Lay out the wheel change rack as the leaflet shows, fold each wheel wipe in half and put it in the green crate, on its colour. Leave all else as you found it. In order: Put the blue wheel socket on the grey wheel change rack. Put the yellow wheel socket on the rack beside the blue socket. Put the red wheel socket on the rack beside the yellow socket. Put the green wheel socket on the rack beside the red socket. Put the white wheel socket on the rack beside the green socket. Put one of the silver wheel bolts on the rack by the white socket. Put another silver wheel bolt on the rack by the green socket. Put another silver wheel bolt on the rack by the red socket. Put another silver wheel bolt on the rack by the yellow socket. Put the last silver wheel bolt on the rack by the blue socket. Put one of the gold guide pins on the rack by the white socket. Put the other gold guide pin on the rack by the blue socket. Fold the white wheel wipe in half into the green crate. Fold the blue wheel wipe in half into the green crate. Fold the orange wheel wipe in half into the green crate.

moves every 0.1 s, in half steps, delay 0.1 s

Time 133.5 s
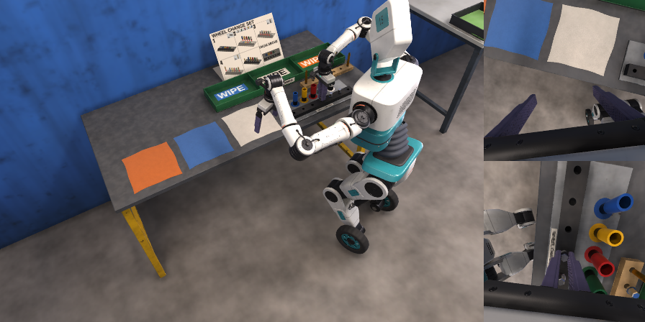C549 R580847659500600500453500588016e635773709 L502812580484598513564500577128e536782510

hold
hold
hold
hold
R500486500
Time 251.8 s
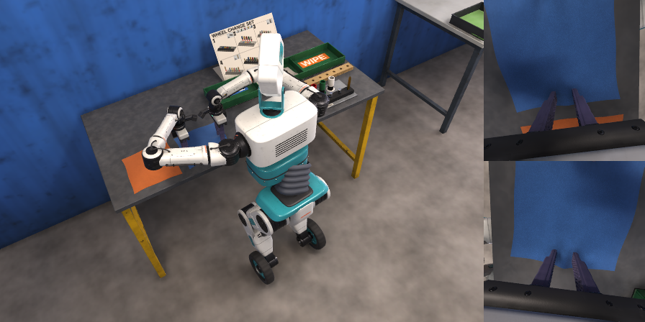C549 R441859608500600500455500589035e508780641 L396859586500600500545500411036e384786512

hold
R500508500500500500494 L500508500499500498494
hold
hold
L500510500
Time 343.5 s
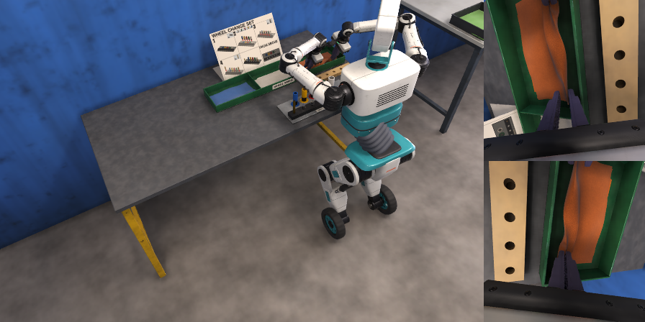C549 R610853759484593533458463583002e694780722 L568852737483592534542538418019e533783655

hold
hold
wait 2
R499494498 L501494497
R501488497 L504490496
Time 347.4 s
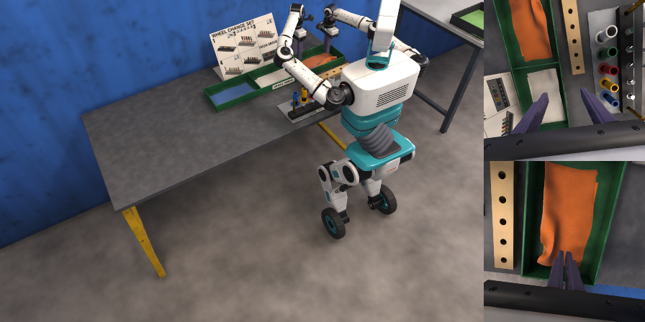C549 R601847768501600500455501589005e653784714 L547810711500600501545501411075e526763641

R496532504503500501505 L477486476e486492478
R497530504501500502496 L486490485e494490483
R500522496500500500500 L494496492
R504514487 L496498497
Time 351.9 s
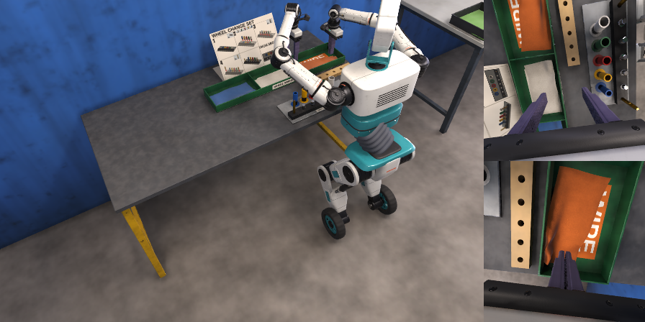C549 R606845760500600500455500590002e670780720 L541807705500600501545501411080e523760635

R497532504
R497530504
R498526505
R499524503
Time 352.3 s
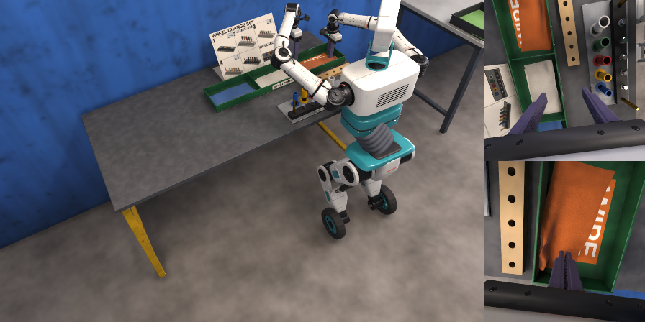C549 R606852761500600500455500590002e669784720 L541807705500600501545501411080e523760635

R501518502
R501512502
hold
R500502500
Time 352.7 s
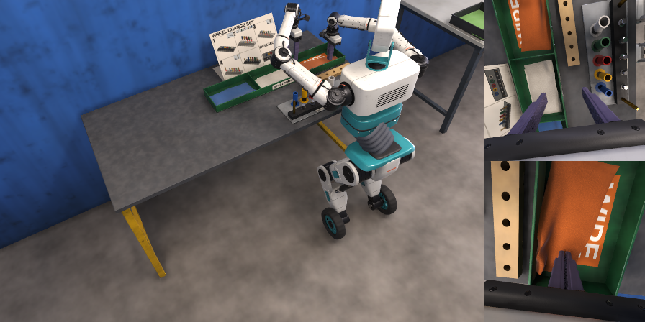C549 R606856761500600500455500590002e669786721 L541807705500600501545501411080e523760635

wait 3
R500502500
hold
R500502500
R500502500
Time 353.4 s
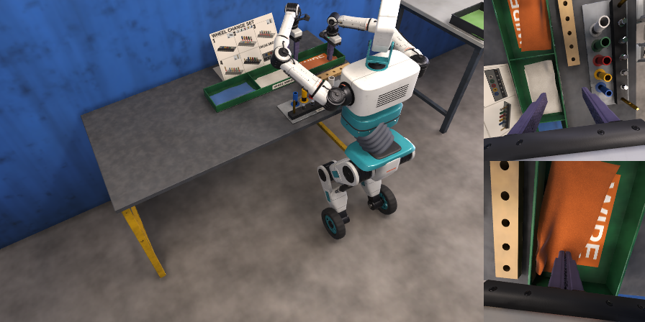C549 R606856761500600500455500590002e669786721 L541807705500600501545501411080e523760635

R500502500
R499502503
R497504504
R496504506
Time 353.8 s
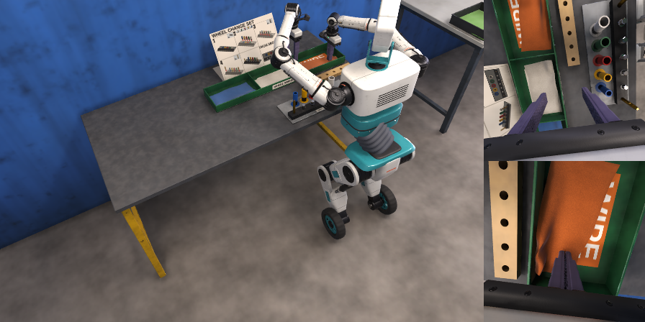C549 R605856762500600500455500590002e669786721 L541807705500600501545501411080e523760635

R494502510
R492502511
R490502512
R491502513
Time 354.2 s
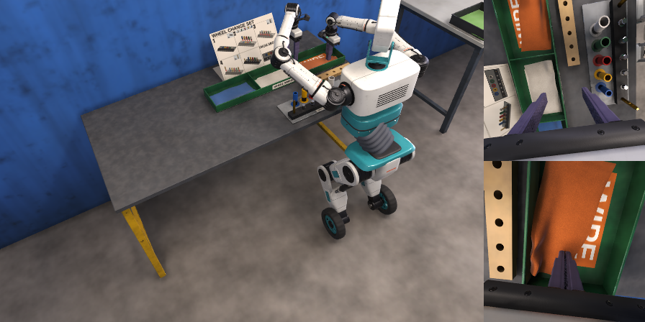C549 R604857764500600500455500590002e665787720 L541807705500600501545501411080e523760635

R491502513
R491502513
R493504513
R493502513
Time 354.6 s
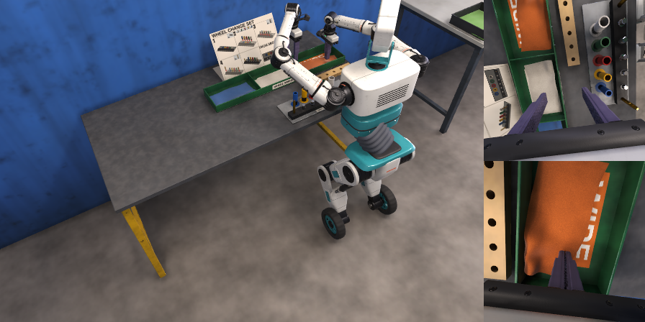C549 R602857766500600500455500590002e660788718 L541807705500600501545501411080e523760635

R495502512
R495504507
R497502504
hold
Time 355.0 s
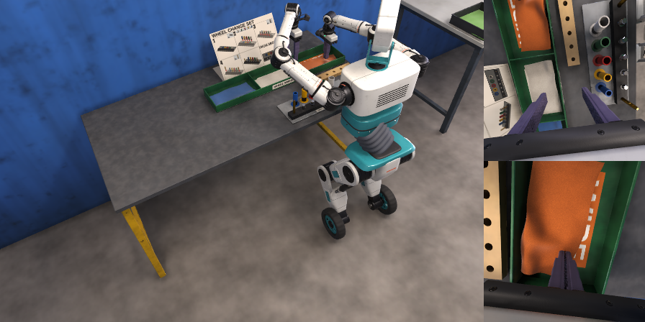C549 R601857768500600500455500590002e655789715 L541807705500600501545501411080e523760635

hold
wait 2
R500496500
R500490500
R502482499
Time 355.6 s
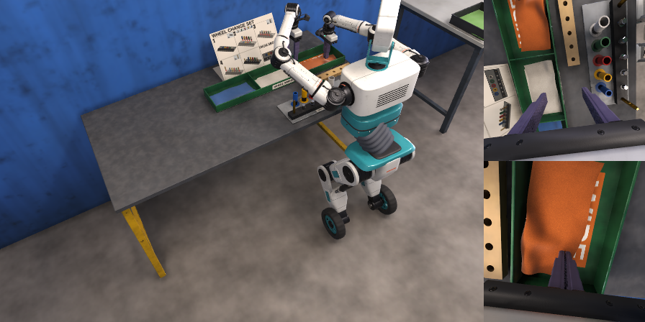C549 R601857768500600500455500589002e655789716 L541807705500600501545501411080e523760635

R503476496
R504480491505498502500
R506486481509498504500
R509494478509500504500
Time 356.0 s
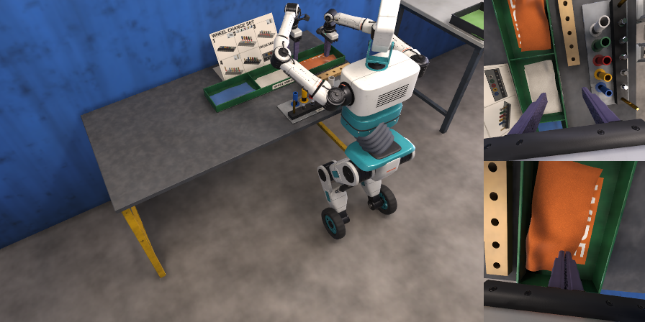C549 R602852767499600503455497589002e659786717 L541807705500600501545501411080e523760635

R508502476509500504500
R509506478507500505500
R508504480507500505500
R506502486506500504500
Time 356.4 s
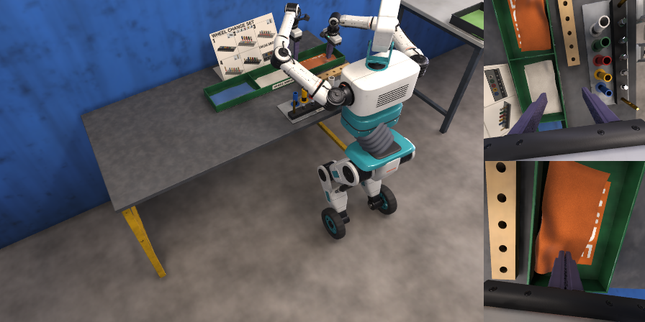C549 R604853762495599510455489589002e673783721 L541807705500600501545501411080e523760635

R504502489504500503500
hold
hold
hold
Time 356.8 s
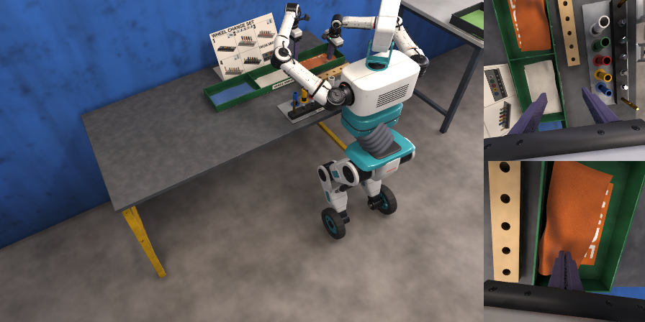C549 R604853760494599513455485588002e678783722 L541807705500600501545501411080e523760635

R502498504501500502500
R504496512504500503500
R505492520508500503500
R506492521509500504500
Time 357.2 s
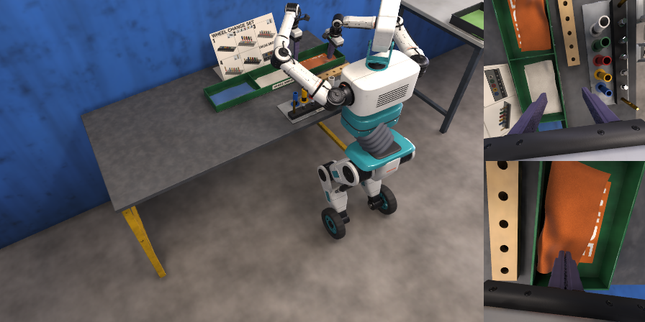C549 R605852762493599515456483588002e679783722 L541807705500600501545501411080e523760635

R508496525510500506500
R508500529512500505500
R508504529512500505500
R506508526509500504500
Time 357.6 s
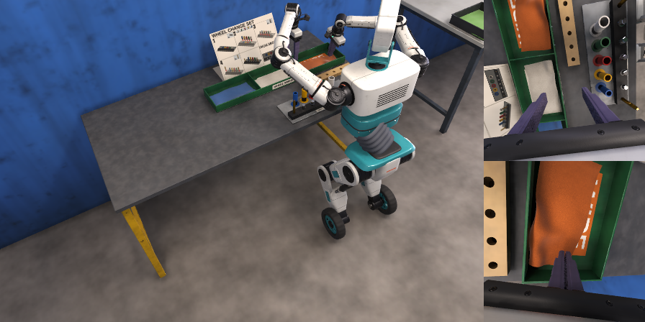C549 R607852767489597523456474586002e683782723 L541807705500600501545501411080e523760635

R505512518506500504500
R500514509
R499512503
R498508501
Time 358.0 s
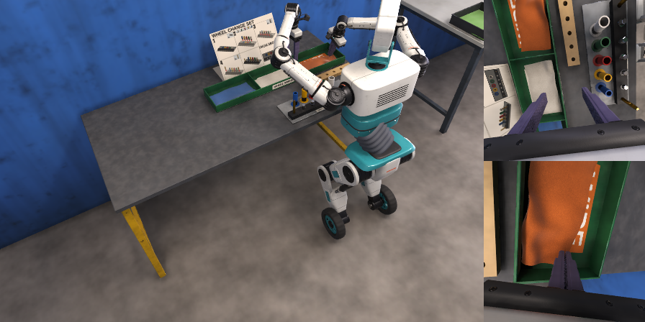C549 R607854771487595527457470585002e685784723 L541807705500600501545501411080e523760635

R498504501
R500502500
hold
hold
hold
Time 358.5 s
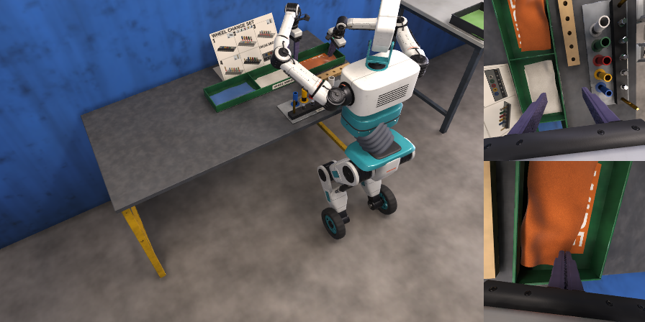C549 R607855771486595527457470585002e685784723 L541807705500600501545501411080e523760635

hold
R500502500
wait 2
R498502501
hold
R502502499
